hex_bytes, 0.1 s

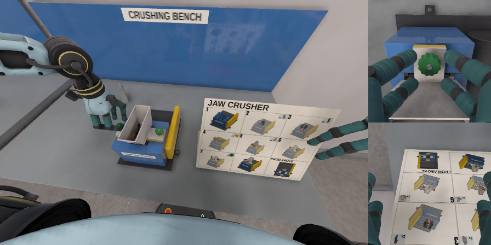R 387 271 124, 0 100 0, -100 0 9, 112, tips 19 -66 131, 19 66 131, -19 66 131, -19 -66 131. L -237 342 261, 0 100 0, 13 0 99, 29, tips 19 23 131, 19 -23 131, -19 -23 131, -19 23 131. Camera 542, 0 79 61, 100 0 0

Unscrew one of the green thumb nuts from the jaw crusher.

8008008008008008000008008008008008008008008008008008008008037FF816800800800BB9800800800800800800800800800800800800
